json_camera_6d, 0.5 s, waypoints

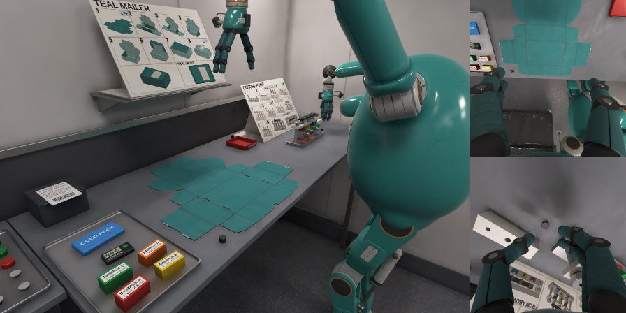R 493 -219 1522, 1 92 38, 2 38 -92, 36, tips 0 -30 146, 12 24 146, -12 24 147. L 4 -262 802, -1 92 38, 63 -29 72, 126, tips 0 75 145, 12 -74 147, -12 -74 147. Base. Camera 461, 0 -92 -38
{"right": {"position": [0.493, -0.219, 1.522], "rotation": [1.000, -0.019, 0.018, 0.024, 0.384, -0.923], "gripper": 0.036, "thumb": [0.000, -0.030, 0.146], "index": [0.012, 0.024, 0.146], "middle": [-0.012, 0.024, 0.147]}, "left": {"position": [0.004, -0.262, 0.802], "rotation": [-0.779, -0.247, 0.577, 0.628, -0.290, 0.723], "gripper": 0.126, "thumb": [0.000, 0.075, 0.145], "index": [0.012, -0.074, 0.147], "middle": [-0.012, -0.074, 0.147]}, "base": [0.000, 0.000, 0.000]}

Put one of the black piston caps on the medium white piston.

{"right": {"position": [0.493, -0.202, 1.529], "rotation": [1.000, -0.017, 0.020, 0.025, 0.387, -0.922], "gripper": 0.029, "thumb": [0.000, -0.024, 0.146], "index": [0.012, 0.023, 0.147], "middle": [-0.012, 0.023, 0.147]}, "left": {"position": [0.005, -0.262, 0.802], "rotation": [-0.778, -0.248, 0.577, 0.628, -0.290, 0.723], "gripper": 0.126, "thumb": [0.000, 0.075, 0.145], "index": [0.012, -0.074, 0.147], "middle": [-0.012, -0.074, 0.147]}, "base": [0.000, 0.000, 0.000]}
